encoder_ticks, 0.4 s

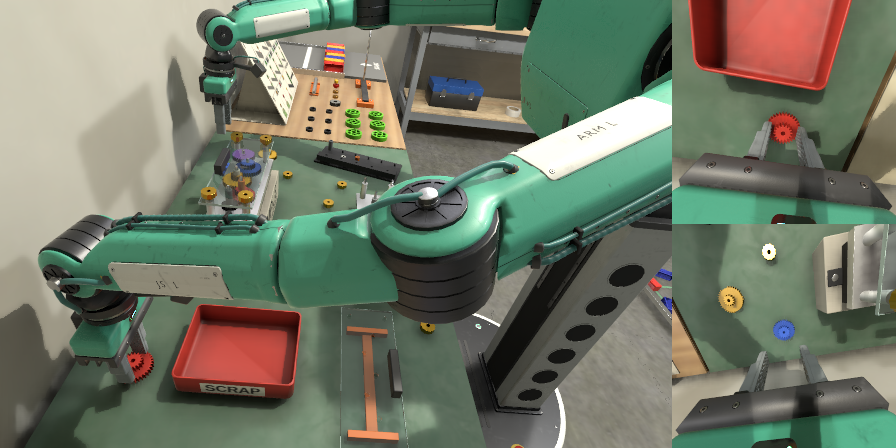R joints 80 24 -89 55 84 -81 31, 767 -223 135, 1 0 -100, 0 100 0, 46. L joints 70 27 -86 40 82 -73 14, 767 347 23, -1 0 -100, 0 100 0, 36. Torso joints 711. Base. Camera 519 657 552, -5 -79 -62, -99 -2 10
2953,2324,1030,2674,3004,1128,2401,46,2842,2350,1072,2501,2980,1216,2203,36,711,0,0,2048

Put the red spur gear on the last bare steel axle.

2953,2324,1030,2673,3004,1128,2401,46,2842,2353,1072,2507,2979,1215,2205,0,711,0,0,2048
